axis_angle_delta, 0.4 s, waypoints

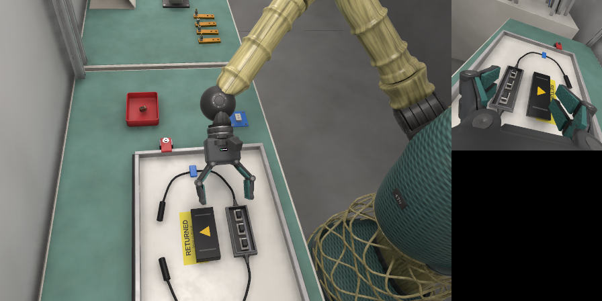R 725 -5 93, 1 81 -58, 100 -1 0, 100. Camera 868 400 804, -18 -60 -78, -98 18 9

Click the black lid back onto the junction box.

position: 3.2 2.5 -1.9; gripper: 7.6
